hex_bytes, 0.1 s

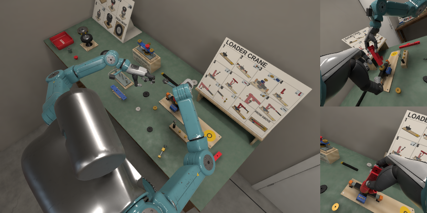R 99 832 613, -30 90 31, 73 1 69, 23, tips 15 28 124, 23 66 125, 6 66 125. L -70 838 645, 36 91 -22, -92 38 6, 31, tips 16 -15 107, 16 -78 108, 6 -44 74. Base. Camera 1043, 0 85 52, 100 0 0

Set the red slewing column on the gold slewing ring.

80A81C80C800800800E838017F580C80180A80C800800800800800800800800800AEA800800800800800800800800800800800800
